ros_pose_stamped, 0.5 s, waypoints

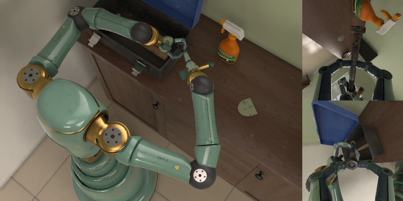R 404 -180 279, 52 67 -53, -22 -49 -84, 13, tips 0 -13 84, 0 11 84. L 435 -154 247, 38 -72 -58, 78 -9 62, 3, tips 0 9 84, 0 -5 84. Camera -65 -473 1337, 25 26 -93, 60 -80 -6
right_pose: {position: {x: 0.4044, y: -0.1803, z: 0.2789}, orientation: {x: -0.842, y: 0.231, z: -0.186, w: 0.450}}
right_gripper: {position: 0.0127}
right_thumb: {thumb_x: 0.0000, thumb_y: -0.0129, thumb_z: 0.0842}
right_index: {index_x: 0.0000, index_y: 0.0107, index_z: 0.0839}
left_pose: {position: {x: 0.4346, y: -0.1543, z: 0.2471}, orientation: {x: 0.735, y: 0.498, z: -0.048, w: 0.457}}
left_gripper: {position: 0.0026}
left_thumb: {thumb_x: 0.0000, thumb_y: 0.0088, thumb_z: 0.0838}
left_index: {index_x: 0.0000, index_y: -0.0047, index_z: 0.0844}

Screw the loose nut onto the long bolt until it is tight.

right_pose: {position: {x: 0.4043, y: -0.1802, z: 0.2790}, orientation: {x: -0.841, y: 0.237, z: -0.182, w: 0.452}}
right_gripper: {position: 0.0267}
right_thumb: {thumb_x: 0.0000, thumb_y: -0.0188, thumb_z: 0.0843}
right_index: {index_x: 0.0000, index_y: 0.0192, index_z: 0.0841}
left_pose: {position: {x: 0.4344, y: -0.1543, z: 0.2471}, orientation: {x: 0.736, y: 0.498, z: -0.048, w: 0.457}}
left_gripper: {position: 0.0000}
left_thumb: {thumb_x: 0.0000, thumb_y: -0.0051, thumb_z: 0.0729}
left_index: {index_x: 0.0000, index_y: 0.0163, index_z: 0.0634}
